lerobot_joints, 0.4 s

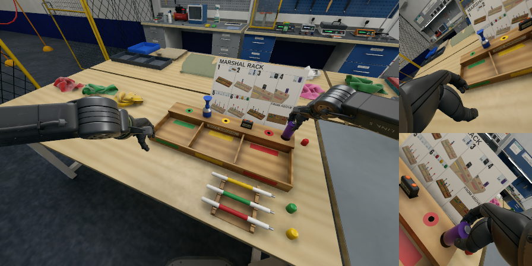R joints 109 68 -116 99 -113 55 -127, 575 -380 126, 0 0 -100, 98 -22 0, 28, tips 13 18 105, 21 59 105, 6 59 105, -8 35 47, -18 35 43. L joints 111 60 -106 136 63 -72 83, 448 162 172, 0 -9 -100, -100 0 0, 42, tips 13 -12 105, 20 -67 105, 5 -67 106, -8 -34 56, -18 -33 50. Torso joints 652. Base. Head 0 45. Camera 135 -1 525, 71 0 -71, 0 -100 0
{"right_j1.pos": 109.1, "right_j2.pos": 67.6, "right_j3.pos": -115.8, "right_j4.pos": 98.5, "right_j5.pos": -113.4, "right_j6.pos": 54.9, "right_j7.pos": -127.0, "right_grip.pos": 35, "right_thumb_x.pos": 13.4, "right_thumb_y.pos": 17.8, "right_thumb_z.pos": 104.6, "right_index_x.pos": 20.7, "right_index_y.pos": 58.6, "right_index_z.pos": 105.4, "right_middle_x.pos": 5.6, "right_middle_y.pos": 59.2, "right_middle_z.pos": 105.2, "right_ring_x.pos": -8.1, "right_ring_y.pos": 35.4, "right_ring_z.pos": 47.2, "right_little_x.pos": -18.4, "right_little_y.pos": 35.3, "right_little_z.pos": 42.9, "left_j1.pos": 111.4, "left_j2.pos": 59.9, "left_j3.pos": -105.6, "left_j4.pos": 135.7, "left_j5.pos": 63.2, "left_j6.pos": -72.1, "left_j7.pos": 83.4, "left_grip.pos": 53, "left_thumb_x.pos": 12.8, "left_thumb_y.pos": -11.7, "left_thumb_z.pos": 104.5, "left_index_x.pos": 19.8, "left_index_y.pos": -66.6, "left_index_z.pos": 105.2, "left_middle_x.pos": 5.2, "left_middle_y.pos": -66.9, "left_middle_z.pos": 105.6, "left_ring_x.pos": -8.0, "left_ring_y.pos": -33.7, "left_ring_z.pos": 55.6, "left_little_x.pos": -17.8, "left_little_y.pos": -32.7, "left_little_z.pos": 49.8, "t1.pos": 652.3, "forward.pos": 0.0, "left.pos": 0.0, "turn_left.pos": 0.0, "pan.pos": 0.0, "tilt.pos": 45.0}

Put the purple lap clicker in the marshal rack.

{"right_j1.pos": 108.7, "right_j2.pos": 67.8, "right_j3.pos": -116.0, "right_j4.pos": 99.0, "right_j5.pos": -114.1, "right_j6.pos": 54.7, "right_j7.pos": -126.4, "right_grip.pos": 17, "right_thumb_x.pos": 16.4, "right_thumb_y.pos": 41.8, "right_thumb_z.pos": 96.6, "right_index_x.pos": 17.7, "right_index_y.pos": 45.6, "right_index_z.pos": 101.4, "right_middle_x.pos": 4.8, "right_middle_y.pos": 46.8, "right_middle_z.pos": 100.9, "right_ring_x.pos": -9.1, "right_ring_y.pos": 36.4, "right_ring_z.pos": 47.2, "right_little_x.pos": -18.2, "right_little_y.pos": 35.3, "right_little_z.pos": 43.0, "left_j1.pos": 111.4, "left_j2.pos": 59.9, "left_j3.pos": -105.6, "left_j4.pos": 135.7, "left_j5.pos": 63.2, "left_j6.pos": -72.1, "left_j7.pos": 83.4, "left_grip.pos": 53, "left_thumb_x.pos": 12.9, "left_thumb_y.pos": -11.7, "left_thumb_z.pos": 104.5, "left_index_x.pos": 19.8, "left_index_y.pos": -66.6, "left_index_z.pos": 105.2, "left_middle_x.pos": 5.2, "left_middle_y.pos": -66.9, "left_middle_z.pos": 105.5, "left_ring_x.pos": -8.0, "left_ring_y.pos": -33.4, "left_ring_z.pos": 54.8, "left_little_x.pos": -17.6, "left_little_y.pos": -32.7, "left_little_z.pos": 49.8, "t1.pos": 652.4, "forward.pos": 0.0, "left.pos": 0.0, "turn_left.pos": 0.0, "pan.pos": 0.0, "tilt.pos": 45.0}
